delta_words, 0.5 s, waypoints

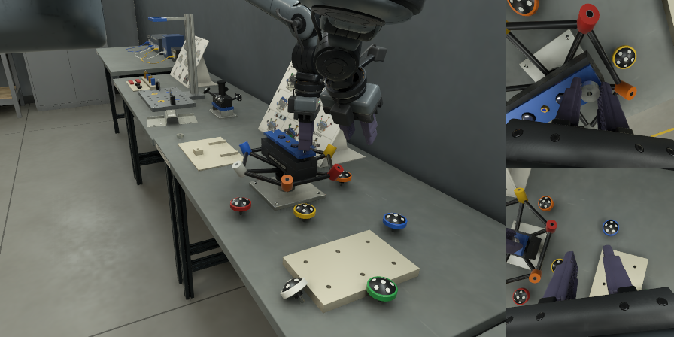R 212 265 723, 37 82 44, 76 0 -65, 36. L 130 352 893, 0 100 0, -29 0 -96, 25. Base. Camera 531, 0 43 90, 100 0 0

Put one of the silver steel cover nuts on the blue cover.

R right 0 L left 1 down 6 cw 10 close 25
